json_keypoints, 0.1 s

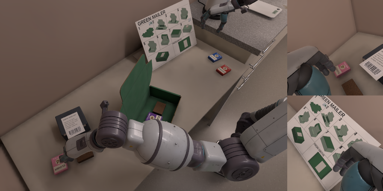R 530 -219 977, 7 1 -100, 98 20 7, 67, tips 21 14 153, 30 102 155, 5 102 155. L 607 744 936, 16 -11 -98, -56 -83 0, 102, tips 21 3 153, 30 -119 154, 5 -120 155. Base. Camera 284 819 1628, 34 -48 -81, -81 -59 0
{"right": {"points": [521.4, -220.2, 1096.7, 486.9, -227.9, 974.0, 572.2, -210.5, 979.9], "thumb": [21.4, 14.1, 153.2], "index": [29.8, 101.6, 154.6], "middle": [5.5, 101.9, 154.8]}, "left": {"points": [587.1, 756.7, 1054.1, 572.6, 693.0, 936.3, 640.6, 794.6, 936.4], "thumb": [21.0, 3.2, 153.2], "index": [29.5, -119.4, 154.4], "middle": [5.3, -119.6, 154.6]}, "base": [0.0, 0.0, 0.000]}

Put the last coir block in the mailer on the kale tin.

{"right": {"points": [521.5, -220.4, 1096.6, 487.0, -228.0, 973.9, 572.2, -210.6, 979.9], "thumb": [20.6, 14.3, 153.2], "middle": [5.5, 102.0, 154.8]}, "left": {"points": [629.8, 766.8, 1045.8, 622.4, 701.9, 928.1, 681.2, 809.0, 928.7], "thumb": [21.2, 3.0, 152.9], "index": [29.3, -119.1, 154.2], "middle": [5.4, -119.0, 153.9]}, "base": [0.0, -0.1, 0.000]}
